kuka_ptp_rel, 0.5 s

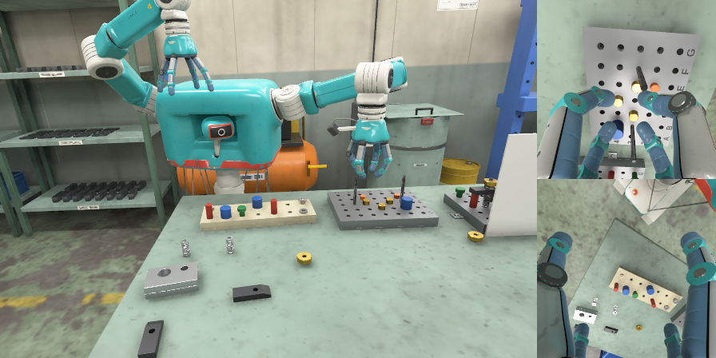R joints 121 21 -53 73 113 -115 -1, 352 39 322, 0 0 -100, 0 100 0, 126, tips 0 -73 123, 72 0 123, 0 72 123, -72 0 123. L joints 70 102 -60 101 -75 92 -100, 395 513 123, 0 1 -100, -47 -88 -1, 35, tips 0 24 123, 24 0 123, 0 -24 123, -24 0 123. Torso joints 359. Base. Camera 1156 452 395, -91 -22 -36, -22 97 -4

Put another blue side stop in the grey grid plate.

R: PTP_REL {A1 0.06, A2 -0.06, A3 -0.01, A4 -0.08, A5 0.00, A6 -0.02, A7 -0.01}
L: PTP_REL {A1 6.49, A2 -10.39, A3 -0.81, A4 9.24, A5 -1.26, A6 1.67, A7 24.29}
